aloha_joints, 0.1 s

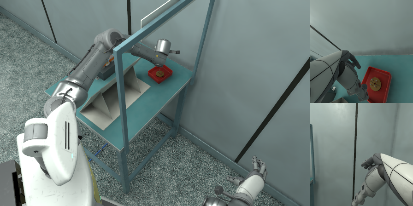R joints 27 24 -3 129 38 -74 41, 645 -167 336, 34 63 -70, 89 2 45, 104, tips 9 -10 133, 25 112 135, 7 113 135, -11 113 131. L joints 82 65 -122 67 74 -50 107, 716 657 125, 0 0 -100, -32 -95 0, 34, tips 14 -16 125, 16 -86 126, 7 -47 80, -11 -44 71. Torso joints 812. Base. Camera 160 -348 1220, 28 53 -80, 91 -41 5
[1.433, 1.136, -2.138, 1.164, 1.295, -0.872, 1.862, 0.33, 0.014, -0.016, 0.125, 0.016, -0.086, 0.126, 0.007, -0.047, 0.080, -0.011, -0.044, 0.071, 0.465, 0.411, -0.045, 2.258, 0.667, -1.285, 0.715, 1.00, 0.009, -0.010, 0.133, 0.025, 0.112, 0.135, 0.007, 0.113, 0.135, -0.011, 0.113, 0.131, 0.812, 0.000, 0.000, 0.000]

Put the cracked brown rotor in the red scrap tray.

done
